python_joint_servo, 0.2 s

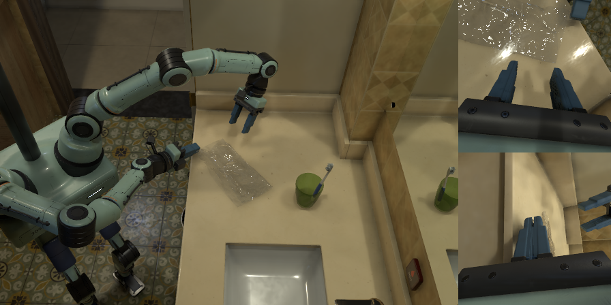R joints -19 91 49 99 -7 -27 18, 130 437 810, 0 96 -28, 14 28 95, 2. L joints 48 34 -23 57 23 96 20, 206 577 885, 0 -47 -88, -100 0 0, 50. Torso joints 281. Camera 918 -158 1961, -46 45 -77, 69 73 1
right.servo_j([-0.337, 1.590, 0.850, 1.727, -0.121, -0.479, 0.318])
right.gripper.move(0.002)
left.servo_j([0.838, 0.599, -0.408, 0.992, 0.398, 1.668, 0.348])
left.gripper.move(0.050)
torso.move(0.281)

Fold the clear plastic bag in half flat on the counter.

right.servo_j([-0.309, 1.591, 0.892, 1.695, 0.001, -0.349, 0.416])
right.gripper.move(0.000)
